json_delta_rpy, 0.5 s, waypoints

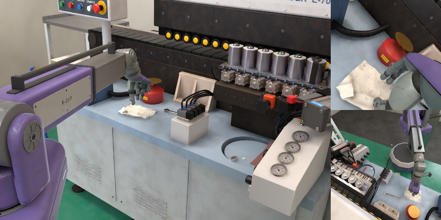R 340 775 99, -1 -2 -100, 52 86 -3, 36, tips 15 20 122, 24 71 123, 6 71 123, -9 31 78, -19 32 70. Camera 297 -590 669, 11 90 -41, 99 -11 2

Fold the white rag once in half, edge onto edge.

{"arm": {"position": {"x": -0.3, "y": 17.6, "z": -20.2}, "rotation": {"roll": 0.0, "pitch": -0.1, "yaw": 1.2}, "grip": 0.25, "thumb": {"thumb_x": 0.0, "thumb_y": 8.6, "thumb_z": -0.4}, "index": {"index_x": -0.1, "index_y": -5.8, "index_z": -0.1}, "middle": {"middle_x": 0.0, "middle_y": -6.4, "middle_z": -0.2}, "ring": {"ring_x": 0.0, "ring_y": 1.0, "ring_z": -0.1}, "little": {"little_x": 1.0, "little_y": 0.0, "little_z": -0.5}}}
